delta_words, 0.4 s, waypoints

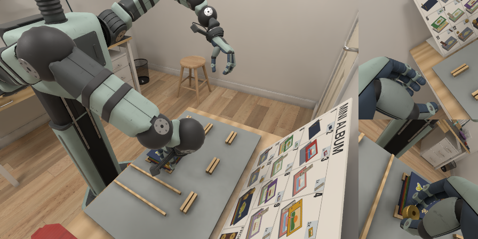R -65 462 372, 1 100 -1, -52 1 85, 18, tips 13 23 105, 20 53 105, 5 54 105, -8 35 48. L 121 341 686, -23 91 -35, -83 0 56, 30, tips 13 -18 104, 18 -61 105, 3 -61 105, -11 -61 102. Base. Camera 534, -5 63 77, 100 8 0

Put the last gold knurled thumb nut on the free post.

R up 10 away 104 ccw 30 close 15t501516495i499492497m500494497r500501499 L right 0 open 1t500500500i500500500m500500500r500500500 B500500500
